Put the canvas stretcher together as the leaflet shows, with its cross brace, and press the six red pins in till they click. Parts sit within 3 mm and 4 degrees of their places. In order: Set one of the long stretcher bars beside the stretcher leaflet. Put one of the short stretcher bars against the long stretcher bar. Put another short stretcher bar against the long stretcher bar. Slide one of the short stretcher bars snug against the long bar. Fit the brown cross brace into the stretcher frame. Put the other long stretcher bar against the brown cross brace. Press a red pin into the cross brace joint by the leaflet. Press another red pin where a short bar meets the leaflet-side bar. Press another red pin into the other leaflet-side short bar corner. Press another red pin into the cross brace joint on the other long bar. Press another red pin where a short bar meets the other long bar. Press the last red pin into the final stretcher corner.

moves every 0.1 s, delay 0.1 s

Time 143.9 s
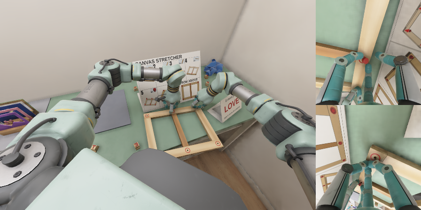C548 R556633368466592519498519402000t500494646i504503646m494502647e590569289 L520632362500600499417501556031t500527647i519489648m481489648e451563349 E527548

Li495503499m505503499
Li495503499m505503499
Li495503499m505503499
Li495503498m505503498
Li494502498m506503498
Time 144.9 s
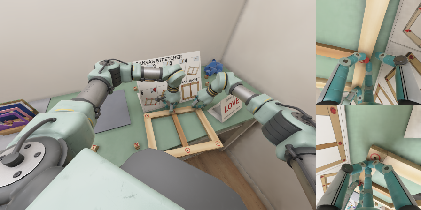C548 R556633368466592519498519402000t500494646i504503646m494502647e590569289 L520632362500600499417501556022t500527647i514493648m486494648e451563349 E527548

L503498497
L504498497
L504498497
L504498497
L504499497
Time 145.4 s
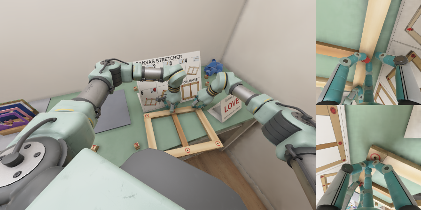C548 R556633368466592519498519402000t500494646i504503646m494502647e590569289 L521631361500600499417501556022t500527647i514494648m486494647e451563349 E527548

L504500497
L503501497
hold
L500502498
hold
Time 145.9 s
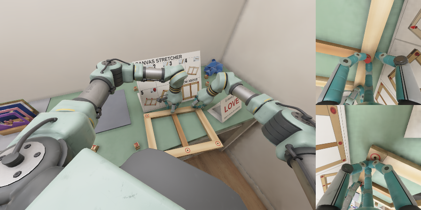C548 R556633368466592519498519402000t500494646i504503646m494502647e590569289 L522631361500600499417501556021t500527647i514494648m487494647e453563349 E527548

hold
hold
Lt500497502
Lt500496501
Lt500496501
Lt500495501
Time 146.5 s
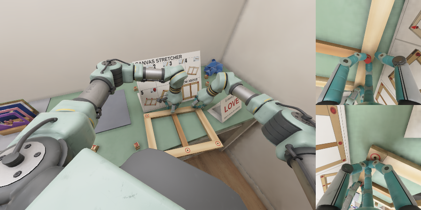C548 R556633368466592519498519402000t500494646i504503646m494502647e590569289 L522631360500600499417501556020t500525648i514494648m487494647e452564349 E527548

Lt500495501
Lt500495500
Lt500493499
hold
hold
